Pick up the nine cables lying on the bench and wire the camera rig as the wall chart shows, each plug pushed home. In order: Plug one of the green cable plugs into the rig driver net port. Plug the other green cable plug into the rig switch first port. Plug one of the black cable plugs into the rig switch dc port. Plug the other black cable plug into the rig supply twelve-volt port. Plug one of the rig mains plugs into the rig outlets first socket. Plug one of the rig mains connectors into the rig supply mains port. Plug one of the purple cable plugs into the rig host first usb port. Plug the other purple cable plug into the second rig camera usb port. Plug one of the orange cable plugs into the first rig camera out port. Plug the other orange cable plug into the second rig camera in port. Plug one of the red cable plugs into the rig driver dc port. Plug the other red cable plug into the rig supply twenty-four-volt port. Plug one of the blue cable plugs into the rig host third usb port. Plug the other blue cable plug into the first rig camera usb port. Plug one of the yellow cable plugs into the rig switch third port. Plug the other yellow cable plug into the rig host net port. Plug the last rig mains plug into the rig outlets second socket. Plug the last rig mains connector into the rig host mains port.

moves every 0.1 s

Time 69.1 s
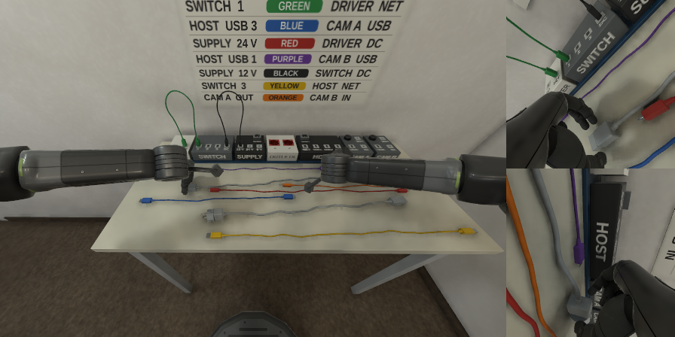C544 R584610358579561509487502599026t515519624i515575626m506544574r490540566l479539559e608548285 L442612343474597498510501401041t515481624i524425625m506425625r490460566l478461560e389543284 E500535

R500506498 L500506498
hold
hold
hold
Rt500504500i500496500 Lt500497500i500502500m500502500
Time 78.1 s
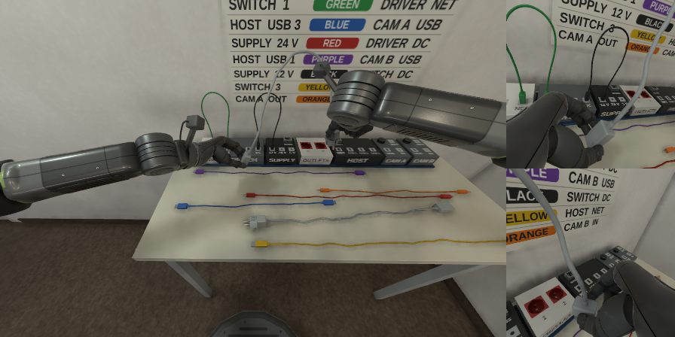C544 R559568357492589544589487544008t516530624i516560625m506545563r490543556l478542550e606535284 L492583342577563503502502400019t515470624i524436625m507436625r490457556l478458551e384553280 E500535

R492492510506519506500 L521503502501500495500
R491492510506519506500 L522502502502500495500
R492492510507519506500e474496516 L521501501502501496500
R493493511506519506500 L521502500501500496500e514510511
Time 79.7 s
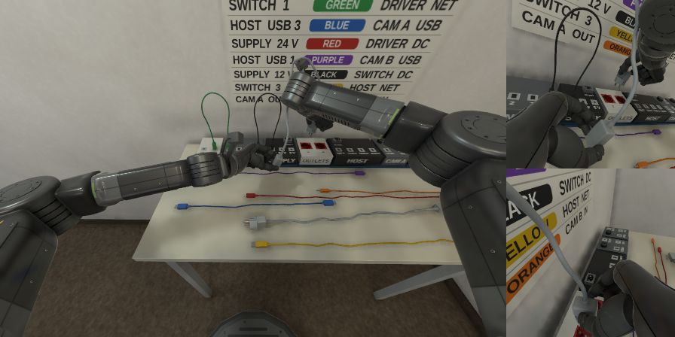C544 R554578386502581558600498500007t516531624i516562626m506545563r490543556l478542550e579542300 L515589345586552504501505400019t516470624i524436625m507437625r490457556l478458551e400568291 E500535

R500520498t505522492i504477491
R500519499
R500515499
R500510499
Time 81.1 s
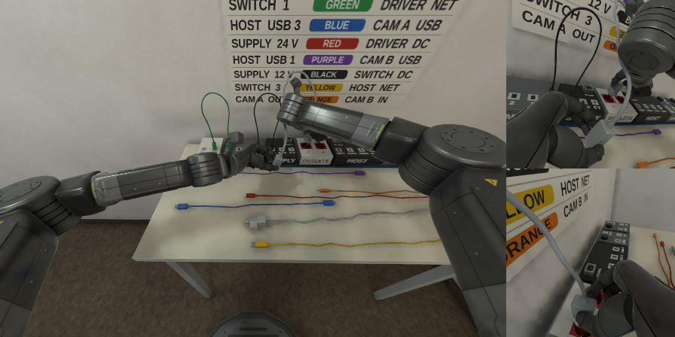C544 R553588385505581558600494500007t519531624i518562626m506545563r490543556l478542550e578548301 L515589345586552504501505400019t516470624i524436625m507437625r490457556l478458551e400568291 E500535

R496504499501501496500
R498506500
R499507500t501521492i501476490
R501508499e497502502
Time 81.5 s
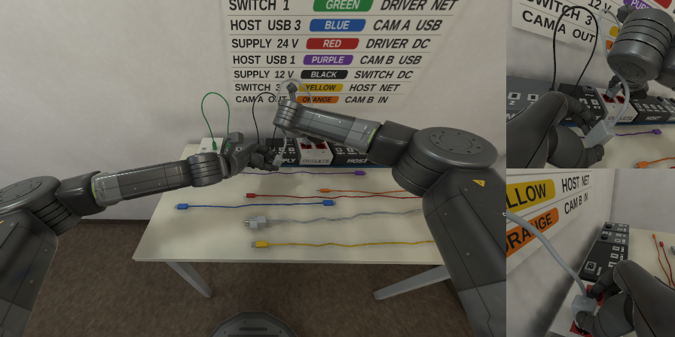C544 R553590386507581558600492499007t518531624i515561626m506545563r490543556l478542550e576549301 L515589345586552504501505400019t516470624i524436625m507437625r490457556l478458551e400568291 E500535

R500507498
R501506498
R501505499
R501506499
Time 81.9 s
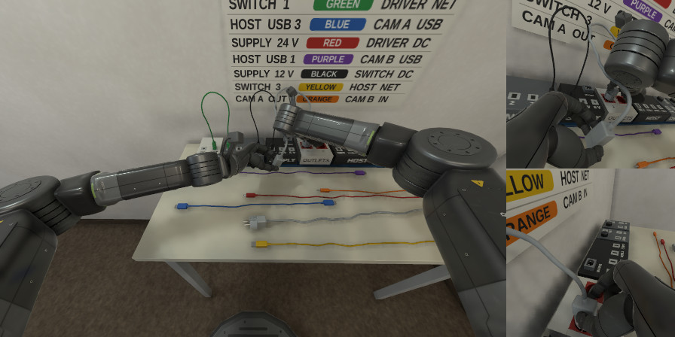C545 R553593385507581559600492499007t518531624i515561626m506545563r490543556l478542550e576549301 L515589345586552504501505400019t515471624i524437625m507437625r490457556l478458551e400568291 E500535

R500506498 L500499499
R499505498
R500506499
R500506500499500500500t500521493
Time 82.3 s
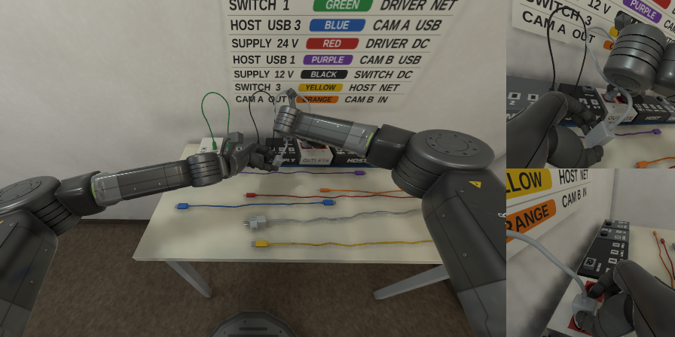C544 R553594386507580559600492499007t519531624i516562626m506545563r490543556l478542550e576550302 L515589345586552504501506400019t514471624i524437625m507437625r490457556l478458551e400568292 E500535

hold
hold
Rt498521493
hold
R500504499
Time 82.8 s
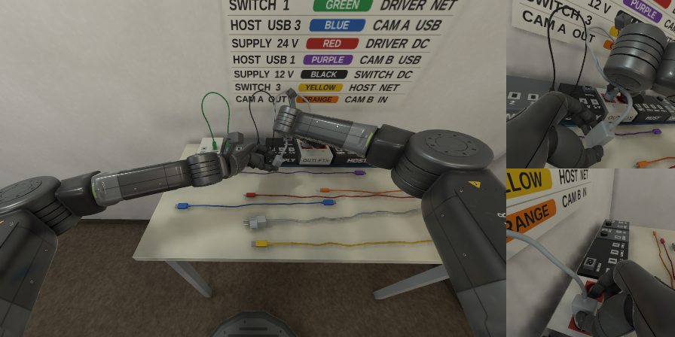C544 R553594386507580559600492499007t519531624i516561626m506545563r490543556l478542550e576550302 L515589345586552504501505400019t515471624i524437625m507437625r490457556l478458551e400568292 E500535

R500502499
R500499498 Lt505477492i498510497
R500497499
R501496499
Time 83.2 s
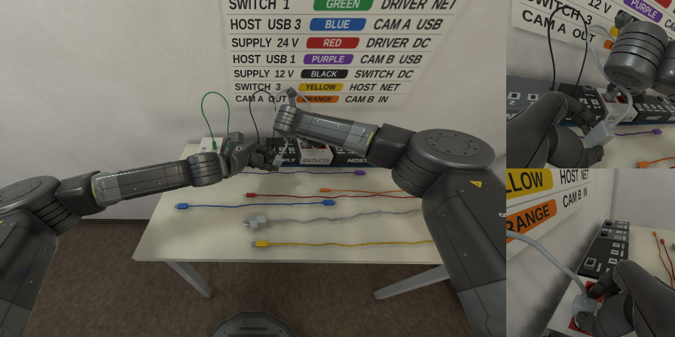C545 R553593385507581558600492499008t517530624i516561626m506545563r490543556l478542550e576550301 L515589345586552504501505400019t515471624i524436625m507437625r490457556l478458551e400568291 E500535

R502495500
hold
hold
hold
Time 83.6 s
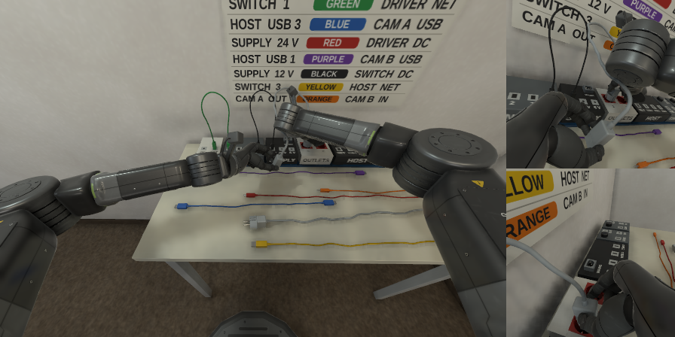C545 R554592386507581558600492499008t515530624i516561626m506545563r490543556l478542550e576550301 L515589345586552504501505400019t516471624i524436625m507437625r490457556l478458551e400568291 E500535

hold
R500499499502501500500
R500500499504501500500
R499501498506502499500
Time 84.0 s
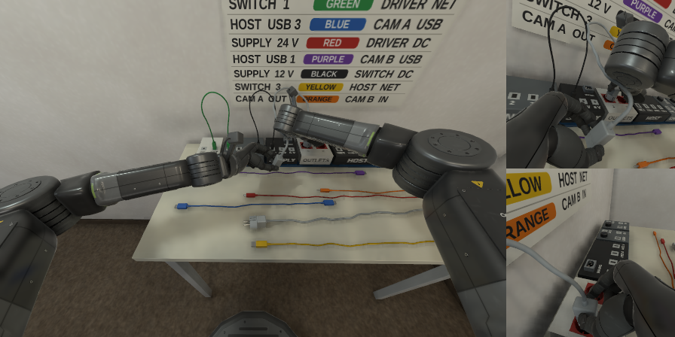C545 R554593386508579561600492498008t515530624i516561626m506545563r490543556l478542550e577550301 L515589345586552504501505400019t516471624i524436625m507437625r490457556l478458551e400568291 E500535

R499500498507502499500
R498500498507502500500
R499499498505502500500
R499499498503501500500
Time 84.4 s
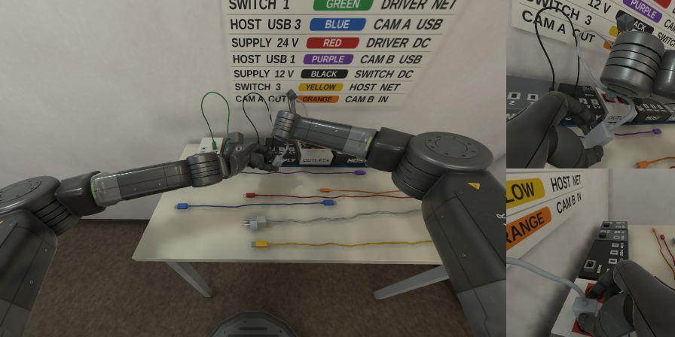C545 R553593385510574566599491494008t514530624i516561626m506545563r490543556l478542550e577551301 L515589345586552504501506400019t514471624i523437625m507437625r490457556l478458551e400568291 E500535

hold
R500499499
hold
hold
Rt504522492
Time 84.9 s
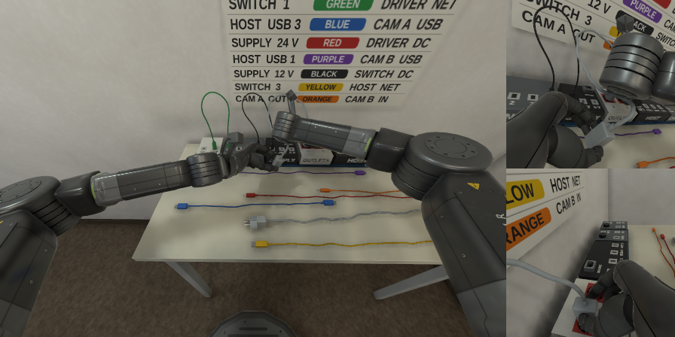C545 R553593386510574567599491495008t514530624i516561626m506545563r490543556l478542550e577552301 L515589345586552504501506400019t514471624i523437625m507437625r490457556l478458551e400568291 E500535

hold
R500498498500501501500
R500498498499502503500
R499498499498503505500
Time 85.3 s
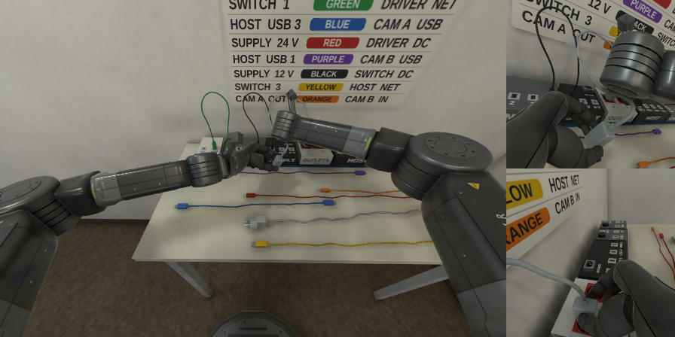C545 R553593385510574567600493493008t515531624i516561626m506545563r490543556l478542550e577551301 L515589345586552504501506400019t514471624i523437625m507437625r490457556l478458551e400568291 E500535

R499498499497503506500
R499498499498503505500 Lt506476492
hold
hold
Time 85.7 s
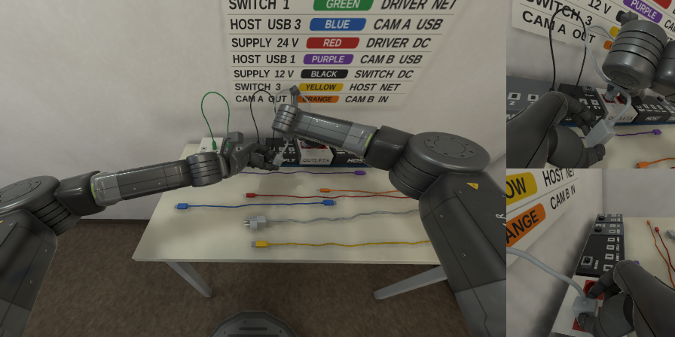C545 R553593385507576564599499490008t515531624i516561626m506545563r490543556l478542550e576552301 L515589345586552504501505400019t518471624i524436625m507438625r490457556l478458551e400568291 E500535

Lt502477492
hold
hold
hold
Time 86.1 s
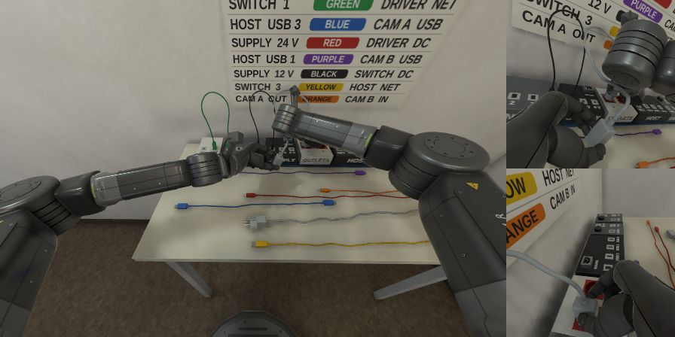C545 R553593385507576564599499490008t515531624i516561626m506545563r490543556l478542550e576552301 L515589345586552504501505400019t518470624i523435625m507438625r490457556l478458551e400568291 E500535

Lt500477492i499512496
R500499499500499500500
R501499499501498499500
R501499499502497498500e503497499
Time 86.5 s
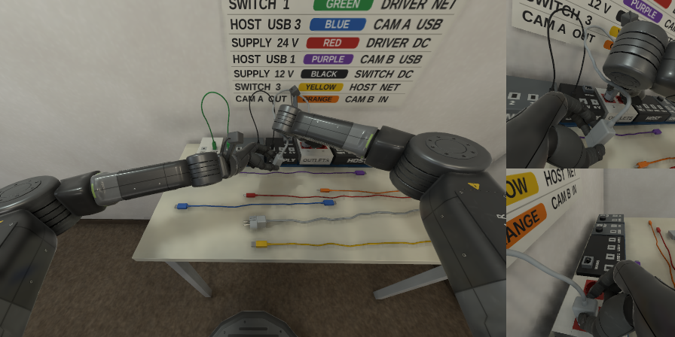C545 R553593385507576565600498492008t515531624i516561626m506545563r490543556l478542550e577552301 L515589345586552504501505400019t517470624i524436625m507437625r490457556l478458551e400568291 E500535

R501500498503496497500
R501501498502496498500
R501504498501497499500
R500504499
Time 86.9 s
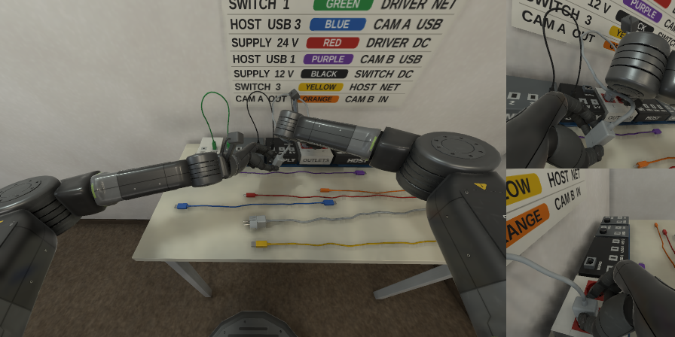C545 R553594385506574567600496496008t515531624i516561626m506545563r490543556l478542550e579551301 L515589345586552504501505400019t515470624i524436625m507437625r490457556l478458551e400568291 E500535

R500503499t504521492
hold
R500500499
hold
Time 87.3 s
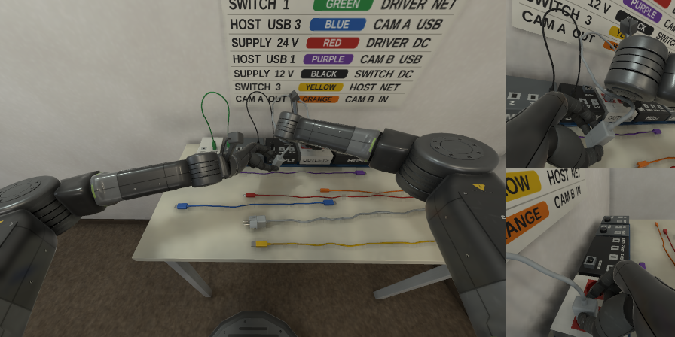C545 R553595385506574567600496496008t516530624i516561626m506545563r490543556l478542550e579552301 L515589345586552504501505400019t515470624i524436625m507437625r490457556l478458551e400568291 E500535

hold
R499498499
R499497499
R500495499
R501494500501500500500
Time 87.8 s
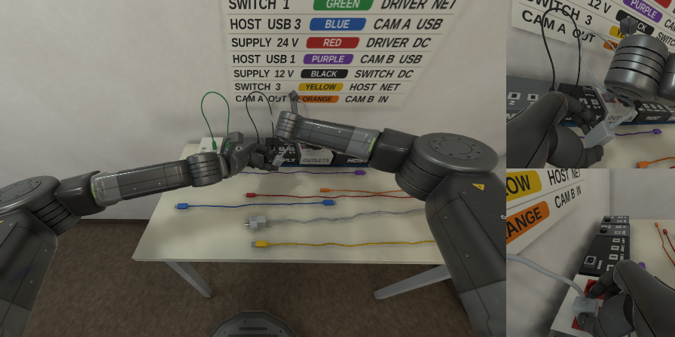C545 R553594385506574567600496496008t515530624i516561626m506545563r490543556l478542550e578551301 L515589345586552504501505400019t515470624i524436625m507437625r490457556l478458551e400568291 E500535

R502494500
R503497500 Lt505477492i498510497m498511495
hold
hold
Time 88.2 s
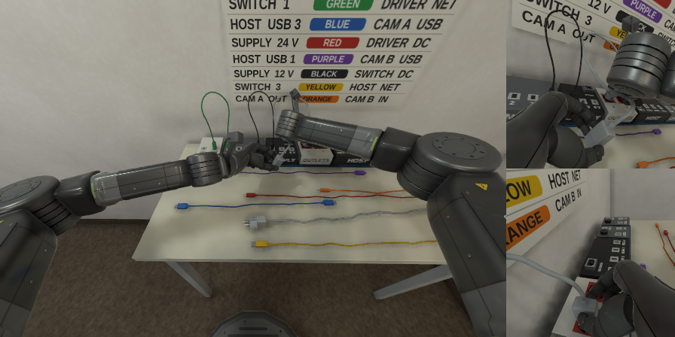C545 R554593386506574567600496496008t516530624i516561626m506545563r490543556l478542550e579551301 L515589345586552504501505400019t516470624i524436625m505437625r490457556l478458551e400568291 E500535

hold
R499499498501500498500
R498499498502499497500
R498501498502499497500
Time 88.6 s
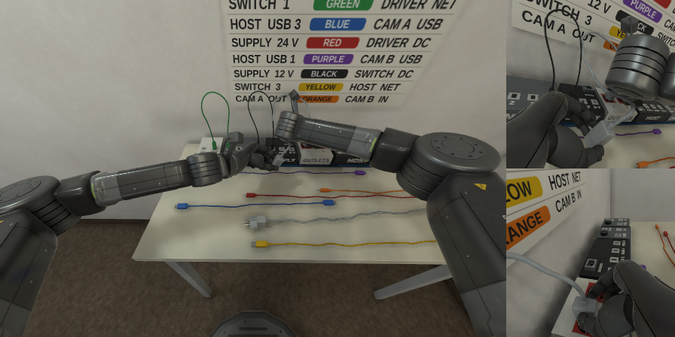C545 R553593386507573568600494496008t516530624i516561626m506545563r490543556l478542550e579551301 L515589345586552504501505400019t515471624i524436625m505437625r490457556l478458551e400568291 E500535

R499502498502499497500
R499504498
R499505497
hold
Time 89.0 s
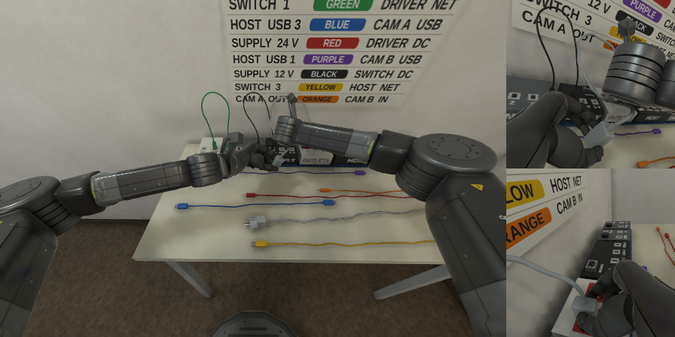C544 R553594386508571570600491497007t517531624i516561626m506545563r490543556l478542550e579552301 L515589345586552504501506400019t514471624i524437625m505437625r490457556l478458551e400568291 E500535

hold
R500504499
hold
hold
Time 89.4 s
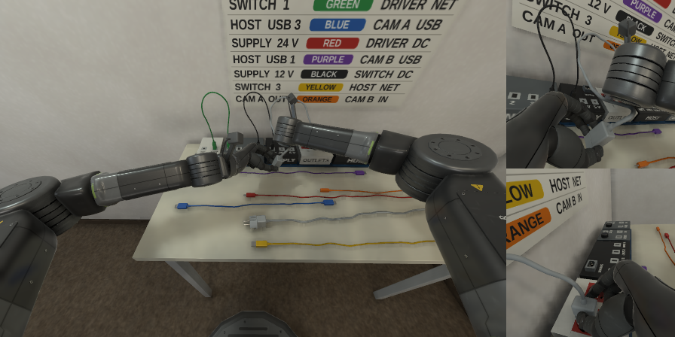C544 R553594386508571570600491497007t518531624i516561626m506545563r490543556l478542550e579552301 L515589345586552504501506400019t514471624i524437625m505437625r490457556l478458551e400568291 E500535

hold
Rt501521493
R500503499
R500501499
R500499498
R500496498
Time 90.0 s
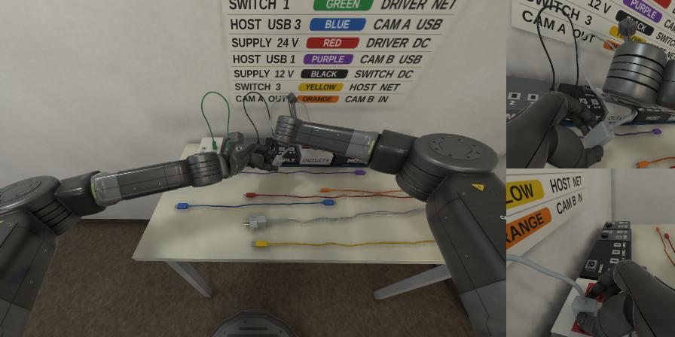C545 R553593385508572569600491497008t517530624i516561626m506545563r490543556l478542550e579552301 L515589345586552504501506400019t514471624i524437625m505437625r490457556l478458551e400568291 E500535

R500495498
R500494498
hold
hold
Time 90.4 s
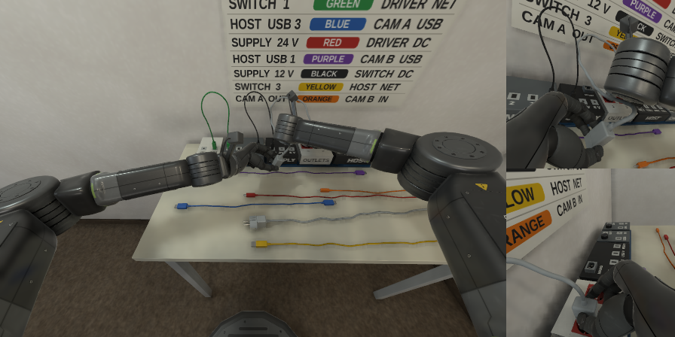C545 R553592385508572569600491497008t516530624i516561626m506545563r490543556l478542550e579551301 L515589345586552504501506400019t514471624i524437625m505437625r490457556l478458551e400568291 E500535

R500498499
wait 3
R501499500
R501499500500499500500
R501500501
